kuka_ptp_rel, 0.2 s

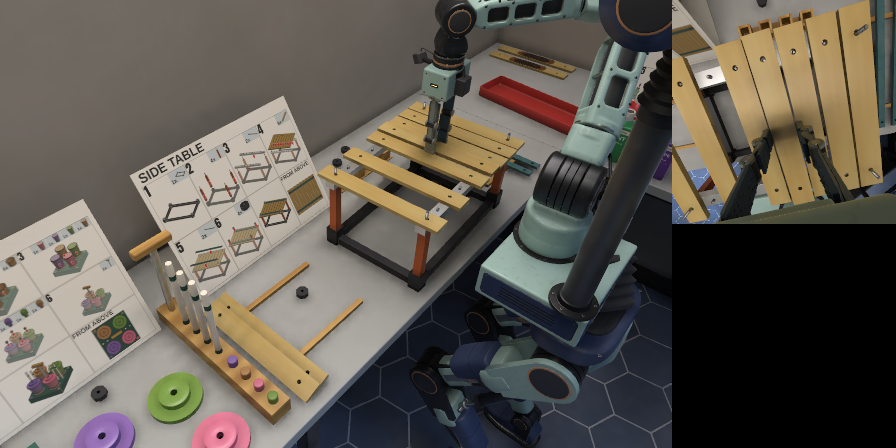R joints 85 47 118 124 -40 85 44, 335 -4 220, 0 0 -100, 5 -100 0, 40. Torso joints 275. Base. Camera -172 908 880, 49 -55 -67, -75 -67 0

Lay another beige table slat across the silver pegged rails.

PTP_REL {A1 -0.04, A2 0.05, A3 -0.31, A4 0.26, A5 -0.18, A6 -0.33, A7 0.02}
GRIP(30.3)
